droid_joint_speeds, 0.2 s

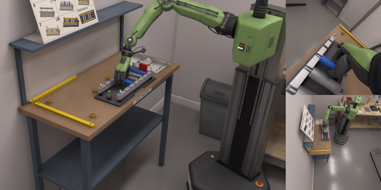R joints -57 125 79 20 109, 509 -480 56, -13 -7 -99, 94 31 -14, 34, tips 15 22 125, 21 71 126, 4 71 126, -13 70 122. Torso joints 703. Base. Camera 1721 820 964, -63 -60 -49, -71 70 5

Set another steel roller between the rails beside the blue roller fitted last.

[0.18, -0.09, -0.16, 0.49, -0.17, 0.65, 0.000, 0.000, 0.000, 0.000, 0.000, 0.000, 0.000, 0.000, 0.000, 0.000, 0.000, 0.000, 0.000, 0.000, 0.000, 0.00]
